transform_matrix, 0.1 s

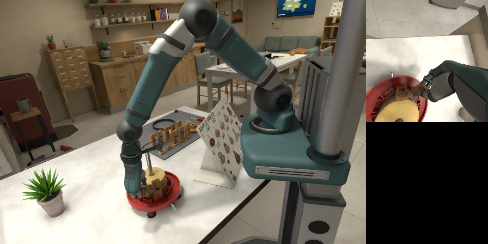R 481 194 147, 9 -56 -83, 7 83 -55, 8, tips 16 34 124, 23 58 125, 7 58 126. Base. Camera 153 719 656, 26 -87 -42, -96 -25 -9
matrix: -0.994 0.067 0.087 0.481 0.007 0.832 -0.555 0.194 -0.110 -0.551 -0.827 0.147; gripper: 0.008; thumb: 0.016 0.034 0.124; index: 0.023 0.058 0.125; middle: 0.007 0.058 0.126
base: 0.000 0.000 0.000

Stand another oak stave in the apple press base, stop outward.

matrix: -0.994 0.058 0.094 0.480 -0.004 0.832 -0.554 0.197 -0.110 -0.551 -0.827 0.144; gripper: 0.000; thumb: 0.016 0.042 0.122; index: 0.023 0.053 0.124; middle: 0.006 0.052 0.123
